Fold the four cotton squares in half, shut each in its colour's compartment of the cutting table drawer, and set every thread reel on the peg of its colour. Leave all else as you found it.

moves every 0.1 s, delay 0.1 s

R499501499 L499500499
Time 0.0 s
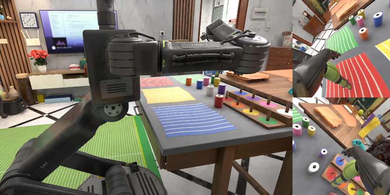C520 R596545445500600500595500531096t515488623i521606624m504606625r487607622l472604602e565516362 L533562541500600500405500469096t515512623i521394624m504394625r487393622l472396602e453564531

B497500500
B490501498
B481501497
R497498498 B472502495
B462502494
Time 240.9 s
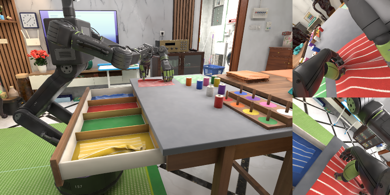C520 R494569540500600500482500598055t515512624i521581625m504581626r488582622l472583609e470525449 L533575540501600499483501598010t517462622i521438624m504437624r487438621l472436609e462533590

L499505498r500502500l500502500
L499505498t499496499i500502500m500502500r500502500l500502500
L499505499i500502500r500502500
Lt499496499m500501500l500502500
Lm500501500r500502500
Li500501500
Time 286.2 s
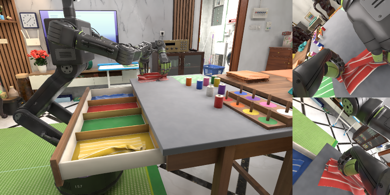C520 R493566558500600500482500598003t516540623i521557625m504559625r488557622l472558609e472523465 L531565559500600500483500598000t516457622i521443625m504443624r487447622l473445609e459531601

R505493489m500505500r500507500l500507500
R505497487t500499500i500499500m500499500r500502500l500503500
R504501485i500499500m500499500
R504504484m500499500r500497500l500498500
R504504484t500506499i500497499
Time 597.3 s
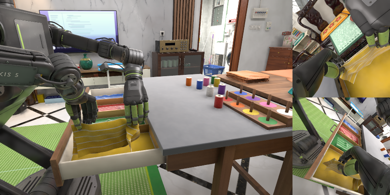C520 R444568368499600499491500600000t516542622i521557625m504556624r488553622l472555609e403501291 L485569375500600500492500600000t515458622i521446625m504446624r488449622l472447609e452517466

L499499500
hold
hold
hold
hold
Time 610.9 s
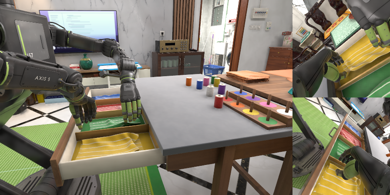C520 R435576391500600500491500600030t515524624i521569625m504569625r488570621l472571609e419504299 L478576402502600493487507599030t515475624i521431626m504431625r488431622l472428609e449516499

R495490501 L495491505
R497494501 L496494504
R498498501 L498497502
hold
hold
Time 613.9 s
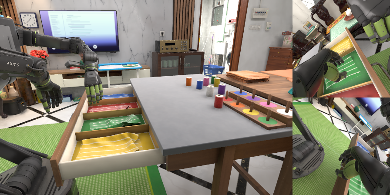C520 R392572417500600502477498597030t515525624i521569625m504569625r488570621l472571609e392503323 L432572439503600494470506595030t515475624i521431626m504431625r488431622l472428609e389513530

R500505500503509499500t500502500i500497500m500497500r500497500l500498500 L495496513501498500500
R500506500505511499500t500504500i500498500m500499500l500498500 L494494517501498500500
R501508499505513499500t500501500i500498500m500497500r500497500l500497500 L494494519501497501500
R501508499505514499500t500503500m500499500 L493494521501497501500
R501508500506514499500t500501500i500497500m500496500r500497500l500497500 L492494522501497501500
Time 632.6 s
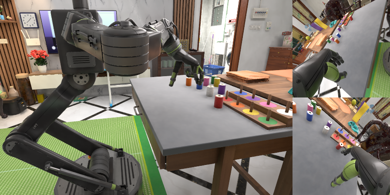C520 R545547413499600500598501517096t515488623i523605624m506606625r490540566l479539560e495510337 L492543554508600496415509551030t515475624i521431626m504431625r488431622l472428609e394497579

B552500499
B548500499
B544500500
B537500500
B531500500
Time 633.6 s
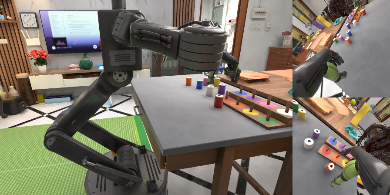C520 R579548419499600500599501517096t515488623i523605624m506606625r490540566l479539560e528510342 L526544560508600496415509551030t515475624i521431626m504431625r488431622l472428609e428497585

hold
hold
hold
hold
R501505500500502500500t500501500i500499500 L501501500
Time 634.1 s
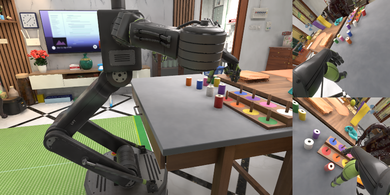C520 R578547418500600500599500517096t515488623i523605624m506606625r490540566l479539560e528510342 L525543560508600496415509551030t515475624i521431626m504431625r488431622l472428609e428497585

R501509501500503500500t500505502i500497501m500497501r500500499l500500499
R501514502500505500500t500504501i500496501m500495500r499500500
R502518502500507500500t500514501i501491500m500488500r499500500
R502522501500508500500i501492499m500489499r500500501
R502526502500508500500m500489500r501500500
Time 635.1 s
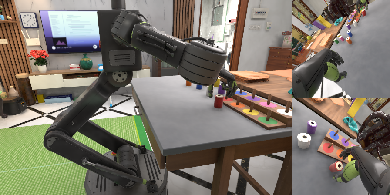C520 R580565420500600500600500501060t515509624i524584625m506584625r491540566l479539559e531520347 L525542560508600496415509551030t515475624i521431626m504431625r488431622l472428609e428497585

R500513499i500499500m500499500
R500508500t500506500i500497500m500497500r499500499
Rt500501500i500499500m500499500r499500500
Rt500506500i500496500m500496500r500500499l500500499
Rt499500500i499500500m500501500r500500501l500500501
Rt500503500i500497500m500497500
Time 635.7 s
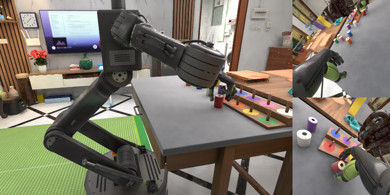C520 R580567420500600500600500501051t515514624i524580625m506580625r490540565l478539559e530521347 L525542560508600496415509551030t515475624i521431626m504431625r488431622l472428609e428497585

R499504498t500504500i500497500r500501500l501500500
R499505497i500495500m500495500l501500500
R499505498t500501500i500499500m500499500
Rt500506499i500497499m500496499r500500499l500500499
Rt499500500i500499500m500499500r500499501l500501500
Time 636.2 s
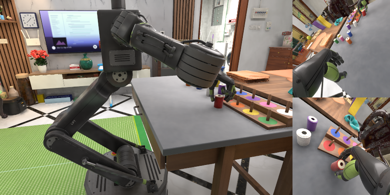C520 R579568420500600500600500501044t515517624i524576625m506576625r490541565l479539559e530520346 L525542560508600496415509551030t515475624i521431626m504431625r488431622l472428609e428497585

Rt500506499i500496500m500496499r500499500l500500499
Rt500499500i500501500m500501500r500500501l500500501
Ri500501500m500501500
Rt500503500i500498500m500498500r500500499l501500500
Rt501510498i500494499m500494499r500500497l500500498
Rt500502500i500497500m500498500r499500500l501500500
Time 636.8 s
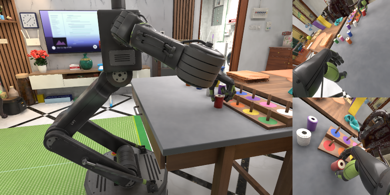C520 R579568420500600500600500501035t515523624i524572625m506572625r490540565l479539559e530520346 L525542560508600496415509551030t515475624i521431626m504431625r488431622l472428609e428497585

Rt500502500r499500500l499500500
Rt500505500i500498500m500499500r500501499l500500499
Rt501515497i499493499m500493498r500500497l500500497
Rt501515496l501501497
Rt501514496i499491498m500493498r500500497
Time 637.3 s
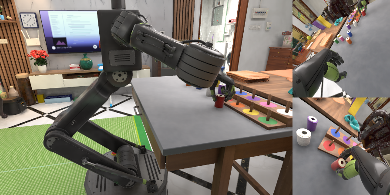C520 R579568420500600500600500501028t515527623i524572625m506569624r490540563l479539557e530520346 L525542560508600496415509551030t515475624i521431626m504431625r488431622l472428609e428497585

Ri499490498r500500497l501501498
Rt501510498i499491498m500495499l501501498
Rt501508499i499493499m500497500r500501497l500500498
Rl500500498
R500503500t502509498r500501497l500500498
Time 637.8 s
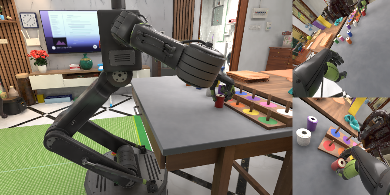C520 R579568420500600500600500501028t515526624i524571625m506569624r490541559l479540554e530520346 L525542560508600496415509551030t515475624i521431626m504431625r488431622l472428609e428497585

R500500500l500501498
R501495500t502511498i499492499m500495499r500501498
R501490500
R501486501
R503481504500501499500t501512497m500496499r500501499l500501499
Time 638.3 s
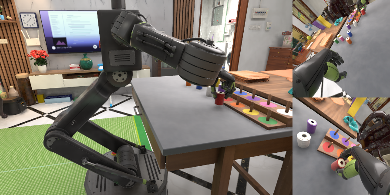C520 R580562420500600500600500501028t515526624i524570626m507568625r490542557l478541552e531519346 L525542560508600496415509551030t515475624i521431626m504431625r488431622l472428609e428497585

R505479507501501498500e511492506
R509481511501501498500
R513485514501502497500 L500503499
R515489516502502497500
R516492518502502497500
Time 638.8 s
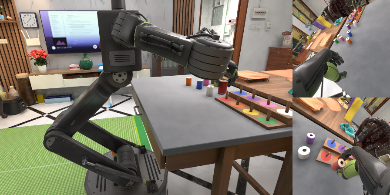C520 R585551427505600502600495498028t515526624i524570626m507568625r490543556l478542551e538517353 L525542560508600496415509551030t515475624i521431626m504431625r488431622l472428609e428497585

R517499519
R518504520500500499500
R515507517
R512508513
R508509507
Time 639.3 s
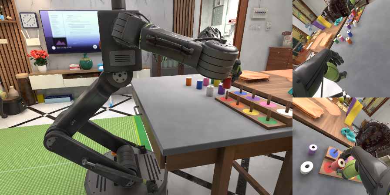C520 R594551437506600502600494497028t515526624i524570626m507568625r490543556l478542551e546520363 L525542560508600496415509551030t515475624i521431626m504431625r488431622l472428609e428497585

R503510502
R500509499
hold
hold
hold
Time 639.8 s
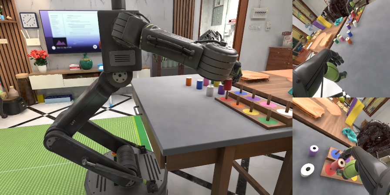C520 R595553437507600503600493497028t515526624i524570626m507568625r490543556l478542551e546521363 L525542560508600496415509551030t515475624i521431626m504431625r488431622l472428609e428497585

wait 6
R501504498499500501500t502511497m499496499
R502505497
R502507498
R501508499
R500509499
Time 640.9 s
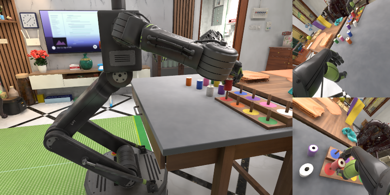C520 R595554437506600502600494497028t515526624i524570626m506568625r490543556l478542551e546521363 L525542560508600496415509551030t515475624i521431626m504431625r488431622l472428609e428497585

R500509499
R500509499
R500509499
R500509498
R500509498
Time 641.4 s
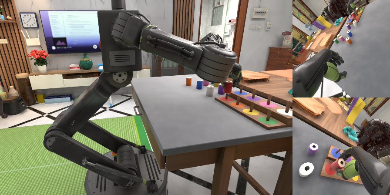C520 R595557437506600502600494497028t515526624i524570626m506568625r490543556l478542551e545522363 L525542560508600496415509551030t515475624i521431626m504431625r488431622l472428609e428497585

R500509499
R499509500
R499509501
R499509500
R500508500
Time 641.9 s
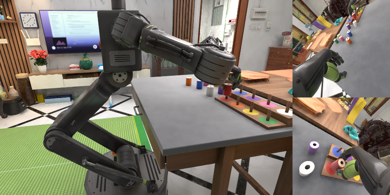C520 R595560437506600502600494497028t515526624i524570626m506568625r490543556l478542551e545524363 L525542560508600496415509551030t515475624i521431626m504431625r488431622l472428609e428497585

R500508499
R500509499
R500509499e499498499
R500507499
R500506499
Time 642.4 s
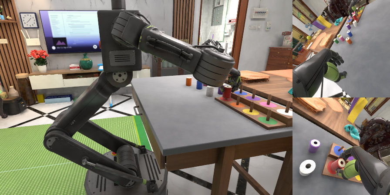C520 R595563437506600502600494497028t515526624i524570626m506568625r490543556l478542551e544524363 L525542560508600496415509551030t515475624i521431626m504431625r488431622l472428609e428496585

R500507499
R501505499
R500505499
hold
R500504499
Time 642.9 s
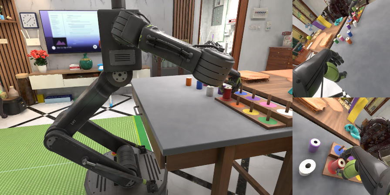C520 R595564437506600502600494497028t515526624i524570626m506568625r490543556l478542551e544524363 L525542560508600496415509551030t515475624i521431626m504431625r488431622l472428609e428496585

R500504498
hold
hold
R500504500t500508498i499494499m500498499
R500505500t500503500i500498500m500499500
Rt500499500i500501500m500501500
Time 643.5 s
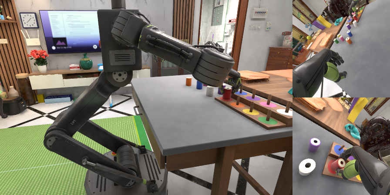C520 R595565436506600502600494497028t515526624i523570626m506568625r490543556l478542551e544525363 L525542560508600496415509551030t515475624i521431626m504431625r488431622l472428609e428496585

Rt500497500i500503500m500503500
Rt501495500i500505500m500505500
Rt500494500i500505500m500506500r500500503l501498503
Ri500502499r500499504l501497504
Rt500498500r500498507l500498504
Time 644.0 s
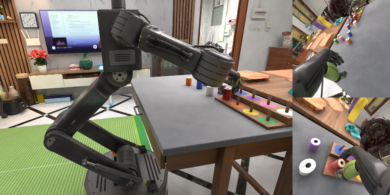C520 R595565437506600502600494497040t515520624i524576626m506574625r490542557l478541552e544525363 L525542560508600496415509551030t515475624i521431626m504431625r488431622l472428609e428496585

Ri500499500m501501500r500499504l501498504
Rt500498500i500502500m501503500r500500504
Rr500500502l501499503
Rm500502500r500500502
Rr500500502
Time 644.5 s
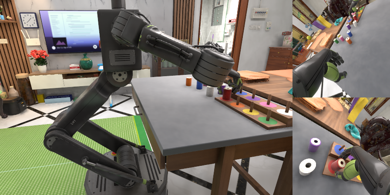C520 R595565437506600502600494497045t515517624i524577625m507577625r490541564l479538558e544525363 L525542560508600496415509551030t515475624i521431626m504431625r488431622l472428609e428496585

Rt500499500r500500502l500500501
hold
Rr500499501
Rl500501501
hold
R500503499
R501498499
R501493500
R500487500
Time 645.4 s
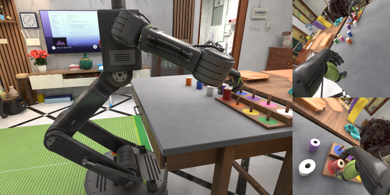C520 R596563436506600502600494497046t515516624i524577625m506577625r490540566l479539560e544524363 L525542560508600496415509551030t515475624i521431626m504431625r488431622l472428609e428496585

R499481502
R497478509500498501500
R495477520500496501500t500499500i500501500
R490484532500494500500
R485492541500492500500m500501500e518497531
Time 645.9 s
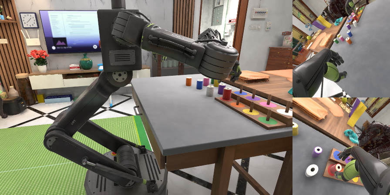C520 R593550445505600502600495502047t515516624i524578625m506577625r490540566l479539560e550520370 L525542560508600496415509551030t515475624i521431626m504431625r488431622l472428609e428496585

R483499545499490501500t500499500e517498533
R483503545499488501500t500498500i500501500m500502500
R484504544500486501500
R484503544500485502500i500502500
R485500544500485501500m500501500
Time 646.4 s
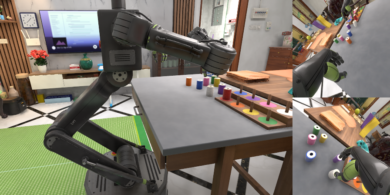C520 R584550471502600501596497526050t515514624i524579625m506579625r490540566l479539560e557521388 L525543560508600496415509551030t515475624i521431626m504431625r488431622l472428609e428497585

R484501544500485501500t500499500i500502500m500501500e508496534
R484502545500486501500
R484502546500487501500t500499500m500501500
R485502547500488501500t500499500
R486505546500490501500
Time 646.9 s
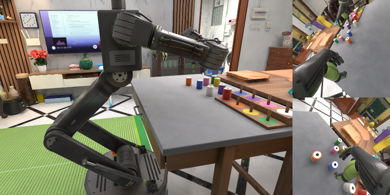C520 R575550497500600500586500550053t515513624i524581625m506581625r490540566l479539560e560521409 L525543560508600496415509551030t515475624i521431626m504431625r488431622l472428609e428497585

R487513540500492500500
R488522534500495500500e494505529
R493528519501498500500e494508516
R497528506501499500500
R500524499
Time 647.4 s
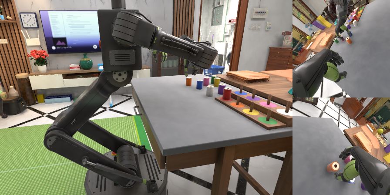C520 R570562512499600500582501558053t515513624i524581625m506581625r490540566l479539560e557524421 L525543560508600496415509551030t515475624i521431626m504431625r488431622l472428609e428496585

R500519499
R499514499
R499509500
R499505499
R499502499
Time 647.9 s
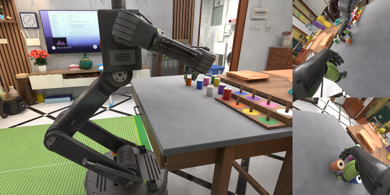C520 R570568512499600500582500558053t515513624i524581625m506581625r490540566l479539560e556528420 L525543560508600496415509551030t515475624i521431626m504431625r488431622l472428609e428496585

hold
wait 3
R500499499
R500498499
hold
R500500499
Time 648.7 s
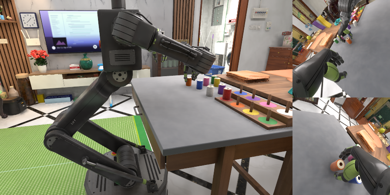C520 R570567512499600500582500558053t515513624i524581625m506581625r490540566l479539560e556528420 L525543560508600496415509551030t515475624i521431626m504431625r488431622l472428609e428496585

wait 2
R497502499t500503500i500499500m500499500
R495502499500500499500t501507500i500497500m500497500r500500498l500500499
Rt500505500i500495500m500495500r499500500l500499500
R499501499t500504500i500495500m500495500l500499500
Rt500503500i500498500m500498500r500500501l500500501
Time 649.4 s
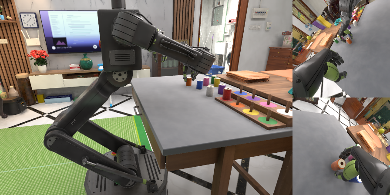C520 R569568512500600500582500558044t515518624i524577625m506577625r490540565l479539559e556528420 L525543560508600496415509551030t515475624i521431626m504431625r488431622l472428609e428496585

Rt500510499i500496500m500496499r500501498l500501498
Rt500503500i500498500m500498500r501500500l500501500
Rt500507498i500495499m500495499r500500498l500500498
Rt500499500i500499500m500500501r500500501l500500501
Rt500506499i500497500m500498500r500500499l500500499
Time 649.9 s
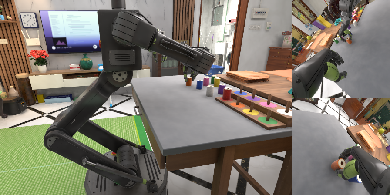C520 R569568512500600500582500558033t515525624i524572625m506572625r490540565l478539558e556528420 L525543560508600496415509551030t515475624i521431626m504431625r488431622l472428609e428496585

Rt501510498i499495499m500496499r500500497l501500498
Rt501507499i500497500m500497499r500500497
Ri500496499r500500497l501501497
Rt501506499i500495499m500498499r500500497
Rt501508498i499494499m500497499l500500498
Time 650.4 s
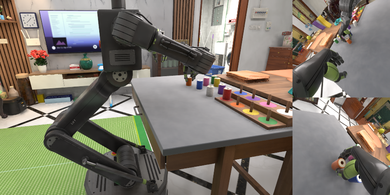C520 R569568512500600500582500558030t515527624i524572625m506571625r490540562l479540556e556528420 L525543560508600496415509551030t515475624i521431626m504431625r488431622l472428609e428496585

Rt501509498r500500497l500500498
R500500499t501510498i499494499m500497499l500500498
R500495499r500501497l500501498
R499489499m500496500l500501498
R499483499i499493499
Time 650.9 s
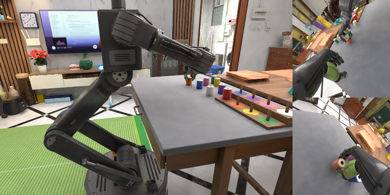C520 R569566512500600500582500558029t515527624i524572625m506571624r490541558l479541553e556527421 L525543560508600496415509551030t515475624i521431626m504431625r488431622l472428609e428496585

R499478499
R501471498t501510498r499501499l500501499e507482503
R503467494500501500500e508479501
R507468480500504500500e507483489
R510474465500506500500r500502499e507487475
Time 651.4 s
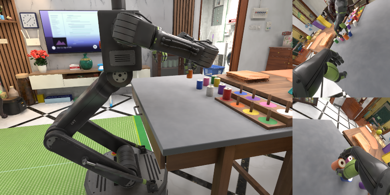C520 R570551510501600500582499557029t515527624i524571625m506570625r490542556l478542551e559519419 L525543560508600496415509551030t515475624i521431626m504431625r488431622l472428609e428497585

R514486456501507500500t501511498e505493466
R516495453500509500500t501513497i499492498m500495498
R515499452500511500500t501514496i499491498m500494498
R512500452500511500500t501512496i499492498m500495498
R513501452500512500500t502514496i499491498m500495498
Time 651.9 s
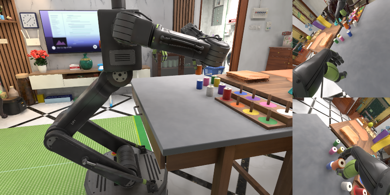C520 R578545485501600501591499542028t515527624i524571625m506570625r490543555l478542551e560519398 L526543560508600496415509551030t515475624i521431626m504431625r488431622l472428609e428496585

R515501451500513500500t502515496m500494498
R515501451500513500500t502513497i499493499m500496499e493496463
R514501452500513500500t501510498i499494499m500497499e491495465
R515501453500513500500e489496467
R516501453500513500500e487496467
